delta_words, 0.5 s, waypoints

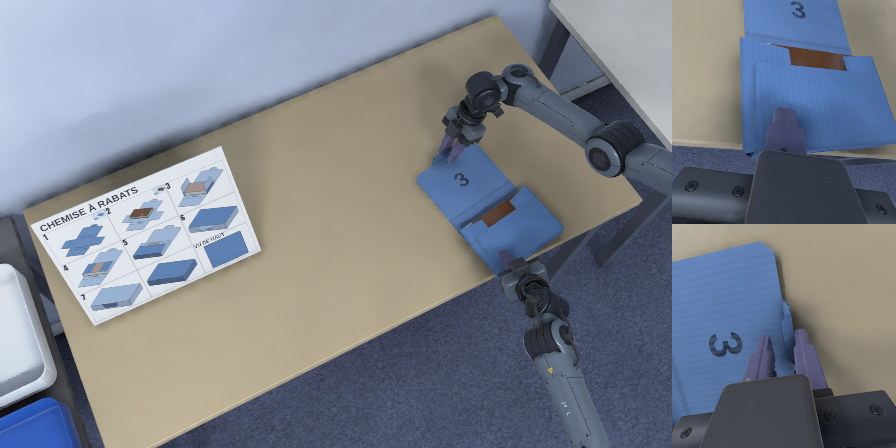R 285 1487 901, -26 94 -22, -58 3 81, 23. L 393 1465 604, -19 59 78, 92 -17 36, 0. Base. Camera 1520, 0 90 43, 100 0 0

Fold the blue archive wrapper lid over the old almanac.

R right 1 down 1 near 1 tipaway 0 close 6 L right 2 down 7 near 3 tipnear 1 B500500500
